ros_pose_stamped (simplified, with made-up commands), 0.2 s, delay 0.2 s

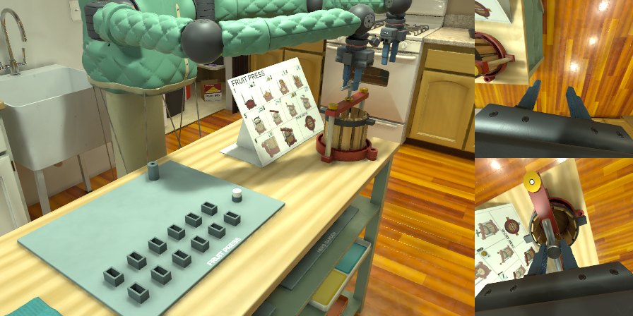R 871 133 235, 0 0 -100, 99 -11 0, 25. L 875 445 263, 0 0 -100, 14 99 0, 50. Base. Camera 1396 -1097 615, -57 69 -45, 77 63 0
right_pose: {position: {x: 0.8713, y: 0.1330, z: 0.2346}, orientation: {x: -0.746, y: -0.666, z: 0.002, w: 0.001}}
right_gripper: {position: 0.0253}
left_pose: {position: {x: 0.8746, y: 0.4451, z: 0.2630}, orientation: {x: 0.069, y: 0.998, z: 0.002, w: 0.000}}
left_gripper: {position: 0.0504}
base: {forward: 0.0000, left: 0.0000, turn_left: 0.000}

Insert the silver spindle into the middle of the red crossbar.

right_pose: {position: {x: 0.8710, y: 0.1326, z: 0.2250}, orientation: {x: -0.746, y: -0.666, z: 0.002, w: 0.001}}
right_gripper: {position: 0.0000}
left_pose: {position: {x: 0.8747, y: 0.4452, z: 0.2630}, orientation: {x: 0.069, y: 0.998, z: 0.002, w: 0.000}}
